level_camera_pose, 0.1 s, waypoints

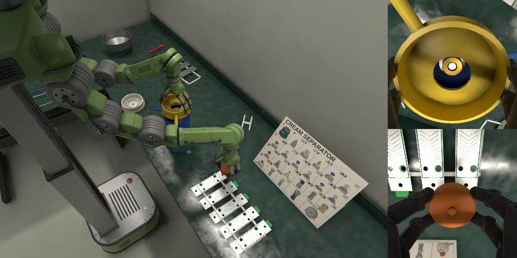R 131 1010 598, 0 100 0, -56 0 83, 43, tips 19 -29 146, 18 29 146, -18 29 146, -18 -29 146. L -106 846 861, 0 100 0, -86 0 51, 126, tips 19 71 147, 18 -71 147, -18 -71 146, -18 71 147. Base. Camera 1919, -2 77 64, 100 2 0
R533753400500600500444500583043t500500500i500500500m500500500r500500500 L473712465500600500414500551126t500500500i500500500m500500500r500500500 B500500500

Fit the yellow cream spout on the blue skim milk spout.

R533753400500600500444500583029t499511497i502482495m502482495r502517495 L473717465500600500415500552112t499487504i501523505m501523505r501471505
